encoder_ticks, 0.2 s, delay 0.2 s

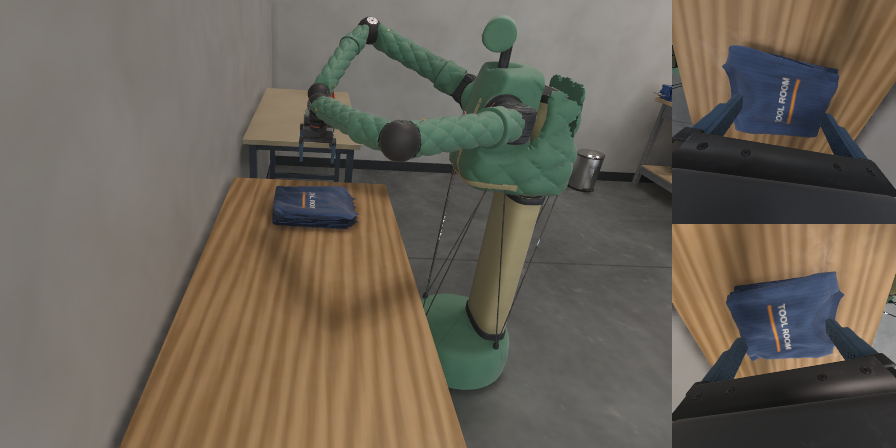R joints 118 30 -127 106 -71 64 149, 755 -91 284, 0 0 -100, -100 -9 0, 110. L joints 93 37 -94 106 91 -87 -24, 756 90 284, 0 0 -100, 100 -4 0, 110. Torso joints 752. Base. Camera 804 1778 910, -7 -88 -47, -100 5 6
3388,2385,608,3251,1237,2771,3745,110,3102,2471,984,3249,3082,1056,1773,110,752,0,0,2048

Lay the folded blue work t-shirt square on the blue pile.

3431,2412,601,3342,1228,2769,3753,110,3119,2504,987,3337,3098,1046,1795,110,750,0,0,2048
